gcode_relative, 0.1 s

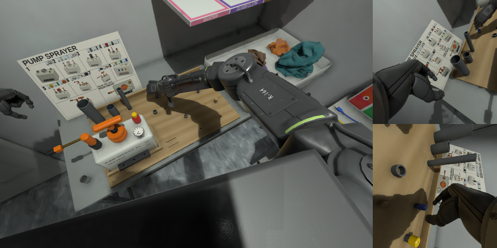R 662 -1 75, 59 -16 -79, 26 97 0, 16, tips 13 19 105, 13 60 105, 5 37 63, -8 34 56, -18 33 50. L 514 412 272, 0 0 -100, -95 31 0, 16, tips 13 -19 105, 13 -60 105, 5 -36 62, -8 -34 55, -18 -32 50. Base. Head -15 61. Camera 117 -15 680, 46 -13 -88, -26 -97 0

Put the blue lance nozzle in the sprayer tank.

T1 G91 G1 X0.5 Y0.8 Z-6.4 A0.0 B0.0 C0.0 S16.6
